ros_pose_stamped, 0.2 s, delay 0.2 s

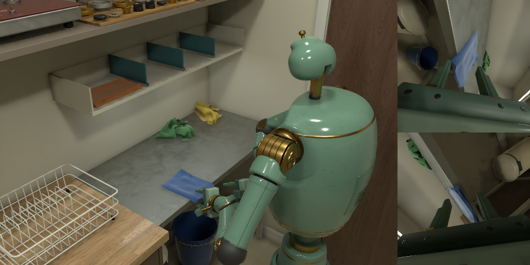R 363 11 873, 91 -9 -42, -37 30 -88, 53. L 405 156 907, 87 -29 -41, 32 -31 90, 52. Base. Camera -393 1178 1919, 54 -69 -48, -79 -61 -1
right_pose: {position: {x: 0.3625, y: 0.0114, z: 0.8728}, orientation: {x: -0.480, y: 0.691, z: -0.349, w: 0.414}}
right_gripper: {position: 0.0528}
left_pose: {position: {x: 0.4045, y: 0.1563, z: 0.9070}, orientation: {x: 0.726, y: 0.421, z: 0.359, w: 0.408}}
left_gripper: {position: 0.0521}
base: {forward: 0.0000, left: 0.0000, turn_left: 0.000}

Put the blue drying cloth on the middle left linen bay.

right_pose: {position: {x: 0.3880, y: 0.0111, z: 0.8653}, orientation: {x: -0.536, y: 0.587, z: -0.391, w: 0.463}}
left_pose: {position: {x: 0.4025, y: 0.1396, z: 0.8807}, orientation: {x: 0.637, y: 0.475, z: 0.396, w: 0.460}}
base: {forward: -0.0001, left: 0.0000, turn_left: 0.000}
